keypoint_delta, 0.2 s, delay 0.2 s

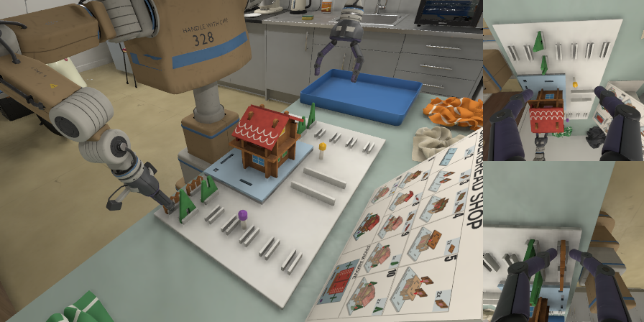R -231 483 464, 19 95 25, -78 0 62, 19, tips 0 -18 146, 0 17 147. L 272 297 803, -22 94 -27, 79 1 -62, 100, tips 0 59 146, 0 -58 146. Base. Camera 528, -4 61 79, 100 7 0

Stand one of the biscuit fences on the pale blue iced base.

R502500501491501507509501493t500506500i500494500 L500500500497500503504500497t500500500i500500500 B500500500
